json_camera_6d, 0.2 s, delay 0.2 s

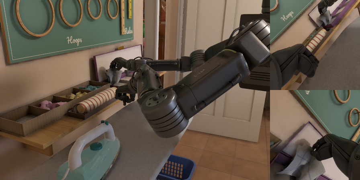R -128 -120 1340, -60 48 63, -52 -84 14, 0, tips 16 37 102, 19 50 105, 3 47 105, -11 43 102, -23 45 92. L -43 58 990, -17 87 46, 68 44 -58, 0, tips 18 -37 67, 15 -41 105, 5 -37 63, -8 -34 55, -18 -32 50. Base. Camera 1366, 0 -95 -30
{"right": {"position": [-0.128, -0.120, 1.340], "rotation": [-0.603, 0.245, -0.759, -0.523, -0.840, 0.144], "gripper": 0.000, "thumb": [0.016, 0.037, 0.102], "index": [0.019, 0.050, 0.105], "middle": [0.003, 0.047, 0.105], "ring": [-0.011, 0.043, 0.102], "little": [-0.023, 0.045, 0.092]}, "left": {"position": [-0.043, 0.058, 0.990], "rotation": [0.709, -0.220, 0.670, 0.685, 0.443, -0.578], "gripper": 0.000, "thumb": [0.018, -0.037, 0.067], "index": [0.015, -0.041, 0.105], "middle": [0.005, -0.037, 0.063], "ring": [-0.008, -0.034, 0.055], "little": [-0.018, -0.032, 0.050]}, "base": [0.000, 0.000, 0.000]}

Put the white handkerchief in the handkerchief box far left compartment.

{"right": {"position": [-0.103, -0.097, 1.334], "rotation": [-0.547, 0.258, -0.797, -0.501, -0.863, 0.064], "gripper": 0.000, "thumb": [0.015, 0.050, 0.096], "index": [0.017, 0.038, 0.101], "middle": [0.004, 0.043, 0.103], "ring": [-0.010, 0.043, 0.102], "little": [-0.023, 0.045, 0.092]}, "left": {"position": [-0.043, 0.058, 0.990], "rotation": [0.709, -0.219, 0.671, 0.685, 0.443, -0.578], "gripper": 0.000, "thumb": [0.018, -0.037, 0.067], "index": [0.015, -0.041, 0.105], "middle": [0.005, -0.037, 0.063], "ring": [-0.008, -0.034, 0.055], "little": [-0.018, -0.032, 0.050]}, "base": [0.000, 0.000, 0.000]}
